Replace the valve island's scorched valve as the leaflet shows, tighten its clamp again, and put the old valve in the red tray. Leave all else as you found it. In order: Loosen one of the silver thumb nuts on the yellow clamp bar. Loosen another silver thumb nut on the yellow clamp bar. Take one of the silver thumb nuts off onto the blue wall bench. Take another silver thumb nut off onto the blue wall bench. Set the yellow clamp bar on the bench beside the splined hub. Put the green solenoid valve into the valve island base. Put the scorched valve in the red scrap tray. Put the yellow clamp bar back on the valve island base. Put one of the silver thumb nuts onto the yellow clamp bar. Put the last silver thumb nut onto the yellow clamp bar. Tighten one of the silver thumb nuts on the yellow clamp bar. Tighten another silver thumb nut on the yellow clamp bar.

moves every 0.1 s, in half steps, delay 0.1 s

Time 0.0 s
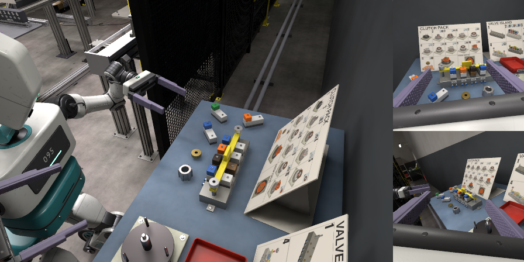C542 R427617333577515562553539425128e368674258 L472635438585518451452490413128e390683510

hold
R500496500 L500496500
R500488500e500488500 L500488500e500488500
R500476500e500476502 L500476500e498476498
R500464500e500466502 L500464500e498466498
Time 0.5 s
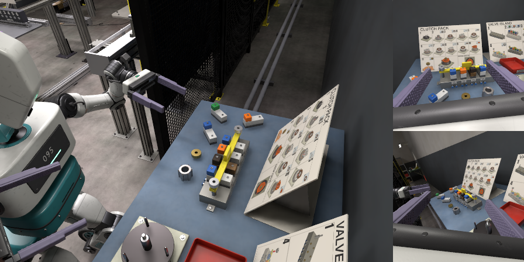C542 R427614333577515562553539425128e368670258 L472632438585518451452490413128e390680510

R500456500e500456498 L500456500e500456502
R500448500e498444494 L500448500e506446506
R500452500e500450496 L500452500e504452504
R500456500e500456498 L500456500e502456502
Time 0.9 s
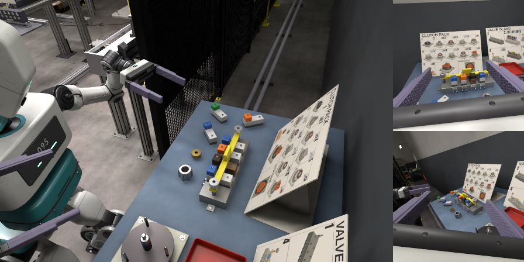C542 R427604333577515562553539425128e368662258 L472622439585518451452490413128e391671511

R500462500e500462500 L500462500e500462500
R500464500e500466502 L500466500e498466498
R500464500e500464502 L500464500e498464498
R500460500e500460500 L500460500e500460500
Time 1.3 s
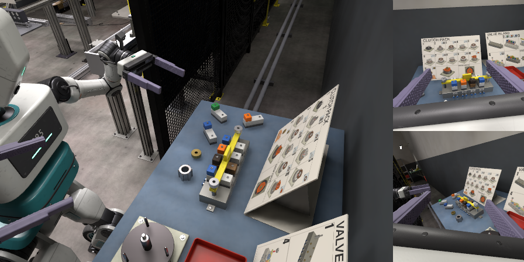C542 R427594333577515562553539425128e368651257 L472613439585518451452490413128e391660511

R500460500e500460500 L500458500e502460500
R500460500e500462500 L500460500e500460500
R500462500e500464502 L500462498e500462498
R500460500e500460500 L500460498e500460500
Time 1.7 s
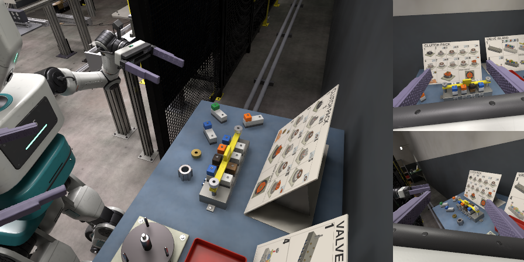C542 R426585333577515562553539425128e368642257 L472604438585518451452490413128e391651511

R500460500e500460500 L500460500e500460500
R500460500e500460500 L500460502e500462500
R500464500e500464502 L500462500e498464498
R500470500e502474506 L500470500e494472494
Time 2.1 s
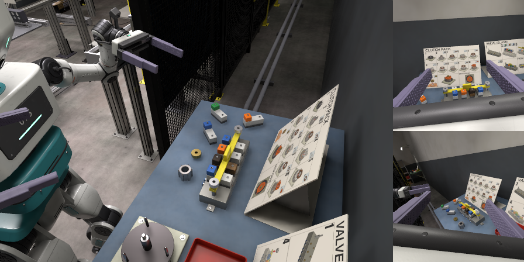C542 R427576333577515562553539425128e367633257 L472595438585518451452490413128e391642511

R500482500e502486508 L500482500e494482494
R500492500
L500498500
hold
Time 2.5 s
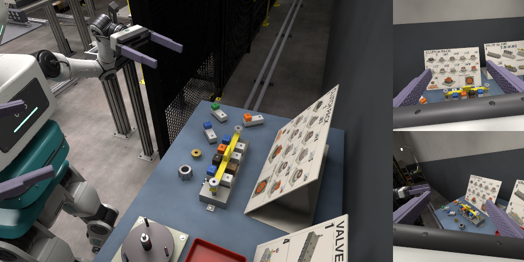C542 R426574333577515562553539425128e368631259 L472593438585518451452490413128e390640510

hold
hold
B501500501
B510500510
B525501524
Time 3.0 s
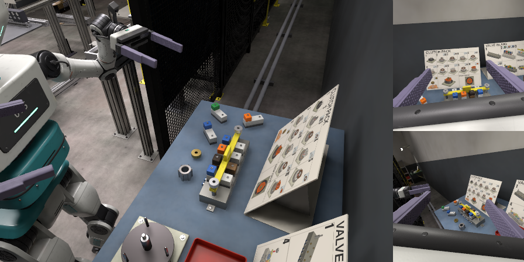C542 R427574333577515562553539425128e368631258 L472593439585518451452490413128e390640510

R508502502 L506504502 B540501538
B550502548
B553502551
L500498502 B549502548
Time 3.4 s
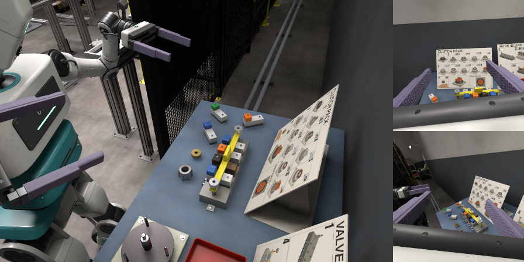C542 R448574341570515570561539431128e397631260 L482593451590518460461490408128e393640513

B540502539
B526501526
L496498498 B510500511
hold
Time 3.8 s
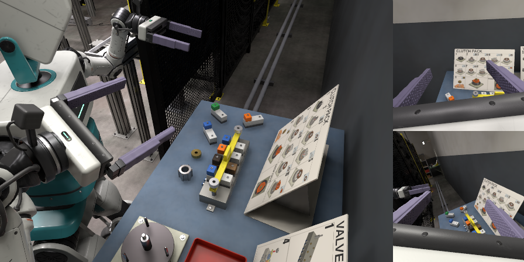C542 R473574353560516578569540439128e432631267 L493593467594518472473490404128e395640517

R494498496 L494496496
hold
hold
R500500500
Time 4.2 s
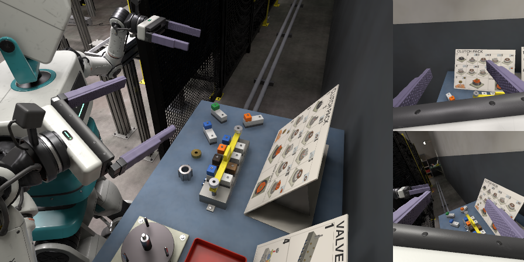C542 R471574353561515578569539439128e431631267 L491593466594518471473490404128e395640517

hold
hold
hold
R510518506513506533460 L515518485530506505460
R519536513527514565460 L529536473558514507460
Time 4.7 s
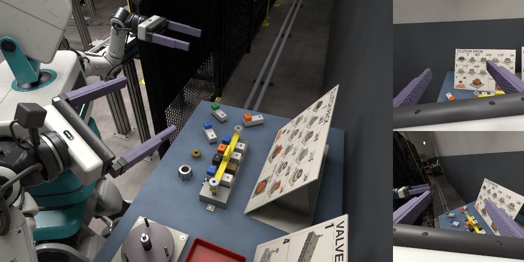C542 R472576353560518578563549440128e430630265 L493594464593522471471499404128e395636519

R521540513529518571460 L533542473566518509460e519410533
R517536511529520565500 L531544477564522509500e544440510
R517536511529522565500 L533544475567526511460e572468493
R519540513529526569460 L537548468573534513460e597482476
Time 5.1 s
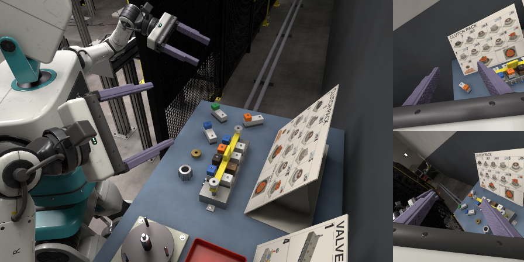C542 R476584356558533574518584449088e425621260 L500604459586543474455542421088e405622522

R523542513529530573460 L537550466575540513460
R521542513531534575460 L537550466573544513468
R519540513531538573460 L537550466569548515500
R521542513527542573462 L537550466565552517500
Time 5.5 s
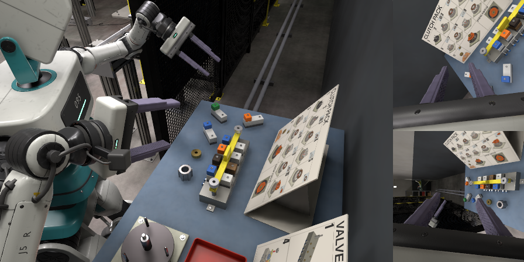C542 R480593359554546570465588469073e423611257 L507614452574563477433566465048e421619516

R523544513527544571500 L535548468563556517500
R521542513525548569500 L535548468559558515500
R519542513525552567500 L533546467555562518500
R519542513523554565500 L535546468551566520500
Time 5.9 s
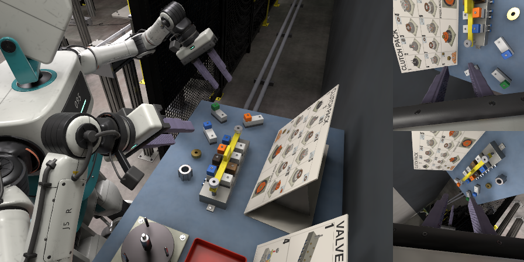C542 R485603362547563562416553511048e439610265 L516626444552584484424554535046e441612502

R521542511521558563500 L535546468545570520500
R521540511519560561500 L533546469541572522500
R519540513519562559500 L533546469537572524500
R519542511517564557500 L533546469531574525500
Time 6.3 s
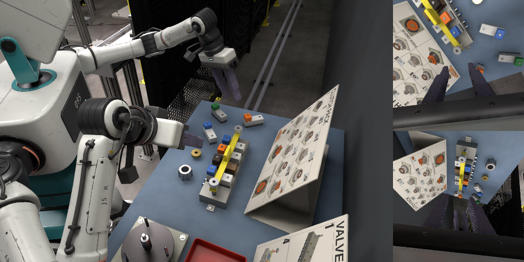C542 R490613365540575552417506556046e449609273 L524636437528596491451522584046e453605487

R519540511514566555500 L527552473527576525500
R519540511514570551500 L519558481523578527500
R519540511512572550500 L511558487515566523500
R521540511510574548500 L506552494509546516500
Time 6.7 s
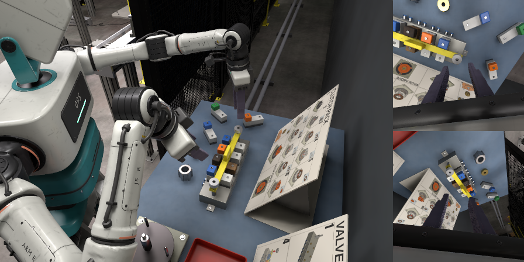C542 R494621367533584542454475585046e455608279 L528647433506600498496502600046e459601471

R519538513508574544500 L502538498504526508500
R519538513504576542500 L502518500
R519540511504578540500e524484535 L502504500500502500500
R519540511502580536500e519476529
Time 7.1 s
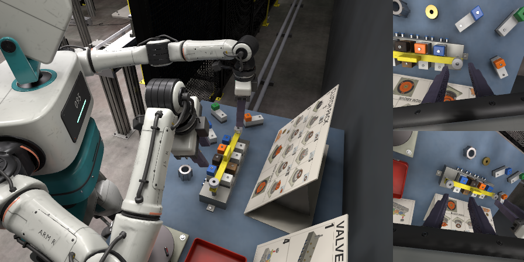C542 R498631370522593528526466590046e463607290 L528654432500600500513500599046e461601462

R517538511500580534500e519478531
R517538511497582532500e519478533
R516540509495582528500e520486537
R514542507493582524500e516488537 Le500502502
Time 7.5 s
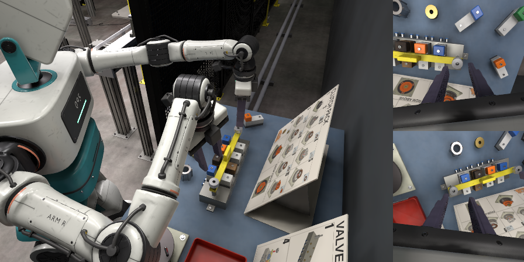C542 R502638372513598517576479562046e466603296 L528653432500600500513500599046e461601462

R510544504491584522500e513486533 Le500504498
R506542502489586519500e514494535
R504542500489574515500e509506530
R502542500490552508500
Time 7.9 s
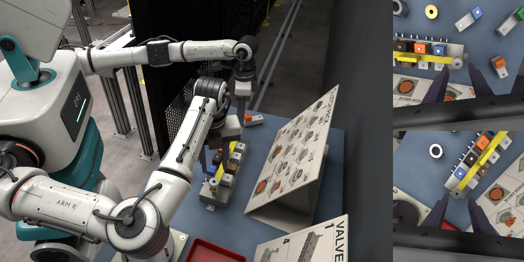C542 R504649373502600503600498498046e470601306 L528654432500600500513500599046e461602462

R502530500494528504500
R500514500498510502500
hold
hold
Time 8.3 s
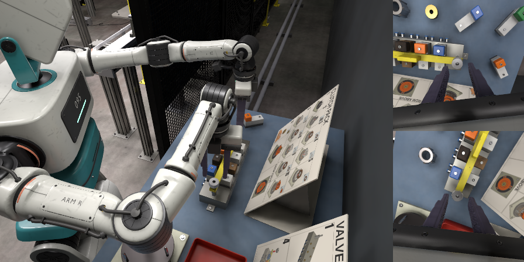C542 R504654373499600500599501485046e471603308 L528653432500600500513500599046e461602462

R498520500500492498500 L498520498
R496540498500484498500 L496540496500498500500
R496544498500484500500 L498546498
R500538498500486500500 L500540498500498500500
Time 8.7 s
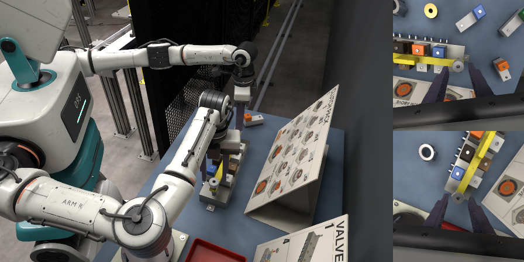C542 R503659373500600500600500493046e471605307 L528659432500600500513500599046e461604463

R500532500500488500500 L498534500
R500526500502490500460 L498526500500498500460
R498514500502494500460 L500514500500498500460
R498504500500498500460 L500504500500500500460
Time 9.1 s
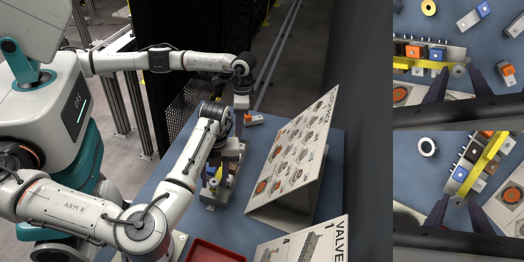C542 R503666373500600500600500501046e470609306 L528666431500600500511500599046e461608464

hold
hold
R500500500500500500471 L500500500500500500471
R500500500500492500500 L500500500500492500500
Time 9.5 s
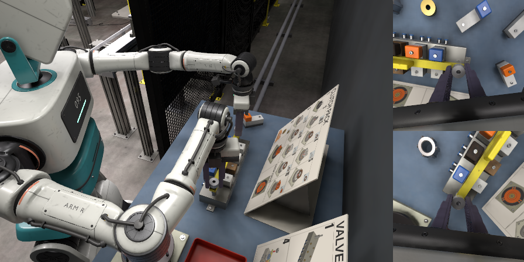C542 R503666373500600500600500502029e470609306 L528666432500600500511500599029e461609464

R500500500500454500500 L500500500500454500500
R500500500500414500500e500492498 L500500500500414500500
R500498500500398500500 L500500500500398500500
R502498500500394500500 L500500500500394500500
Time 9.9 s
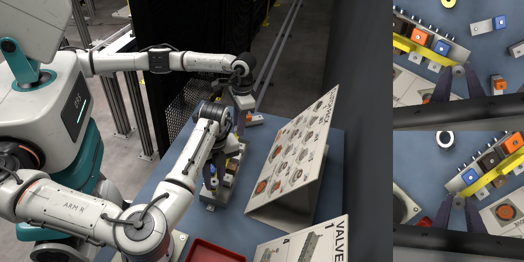C542 R503666373500600500585500553029e470608306 L528666432500600500458500591029e461609464

R502498500500392500500 L500498500500392500500
R502498500500394500500e500490498 L500498500500394500500
R502498500500394500500 L500498500500394500500
R502498500500394500500 L500498500500392500500
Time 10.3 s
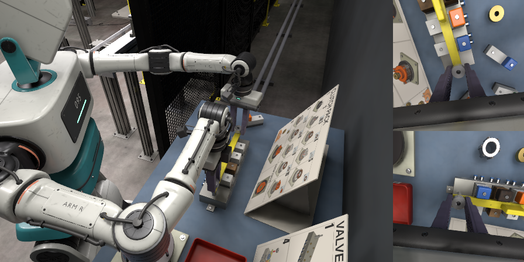C542 R503666373500600500519500598029e470607305 L528666432500600500405500532029e461610464

R502498500500394500500 L500498500500392500500
R502498502500392500500 L500498500500394500500e502510492
R502498502500392500500 L502498500500394500500
R502498502500394500500 L502498498500394500500
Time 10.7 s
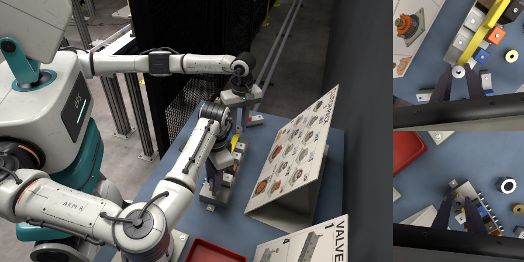C542 R503666372500600500449500586029e470607306 L528666432500600500408500461029e461612463

R502498502500394500500e500494500 L502498498500394500500
R502496502500394500500 L502498500500392500500
R502496502500392500500 L502498500500392500500
R500496502500392500500 L502498500500394500500
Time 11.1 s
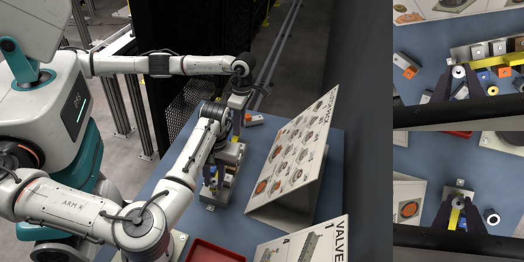C542 R503666372500600500401500512029e470606306 L528666432500600500475500403029e461613462

R500496502500394500500e500494500 L502496500500394500500
R500496502500394500500 L502496500500392500500e498510492
R500496502500392500500 L502496500500392500500
R500496502500392500500e500490498 L502496500500394500500
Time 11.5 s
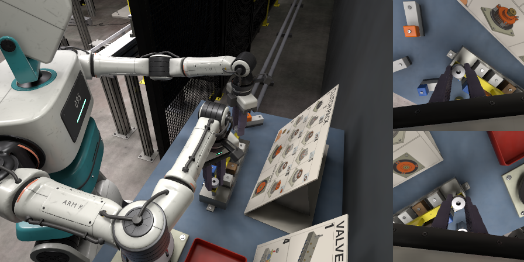C542 R503666372500600500417500444029e470606306 L528666432500600500545500411029e460614461

R500496502500394502500 L502496500500394498500
R500496502500394502500 L502496500500394498500
R500496502500394500500 L502496500500394500500
R500496502500392500500 L502496500500392500500
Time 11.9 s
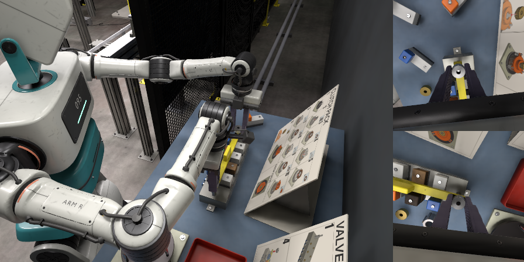C542 R503666373500600500495500400029e470605306 L528666432500600500598500482029e460617460

R500496502500392500500e500492500 L502496500500392500500
R500496500500394500500 L502496500502394500500
R500496500500394500500 L502496500502394500500
R500496500500400500500 L500496500500400500500
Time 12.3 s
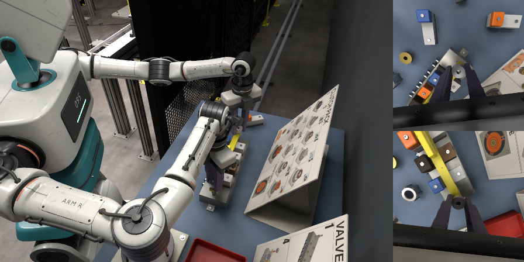C542 R503666373500600500570500428029e470605306 L528666432500600500580500560029e460618458

R500496500500438500500 L500496500500438500500
hold
hold
R500496500500500500500
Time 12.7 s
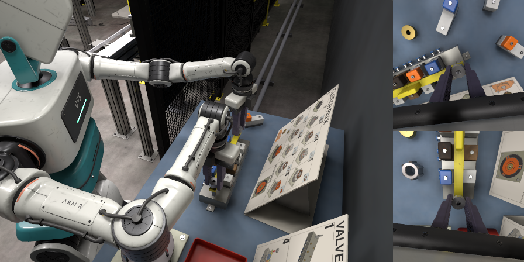C542 R503666373500600500587499450029e470605305 L528666432500600500561500579029e460618458

R500496500500500500510 L500496500500500500510
R500496500500500500509 L500496500500500500508
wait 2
L500500500500500500500
L500502500
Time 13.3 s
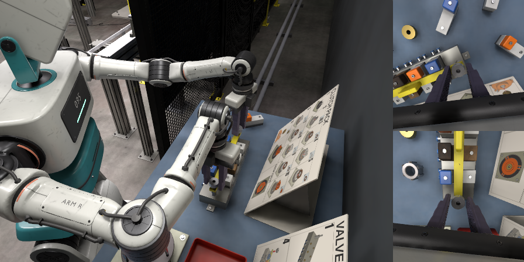C542 R503665373501600500587499450038e470605305 L528665431500600500561500579037e460618457

R500502500500508502500 L498502500500508500500
R500500500500550502500e500496500 L498500500500550500500
R498500500500594500500 L500500500500594500500
R498500500500614500500 L500500500500612500500
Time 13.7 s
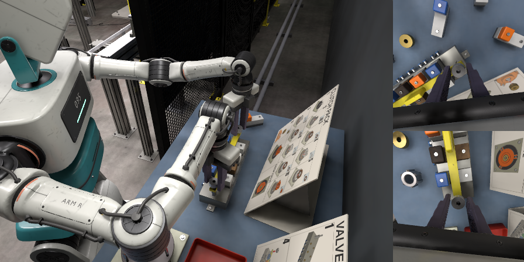C542 R503665373500600500562500422038e470604306 L528665431500600500586500551037e460617459

R500502500500616500500 L500502500500616500500
R500502500500616500500e500500500 L500500500500618500500
R500500500500618500500 L500500502500618500500
R500500498498618500500 L500500500500616500500
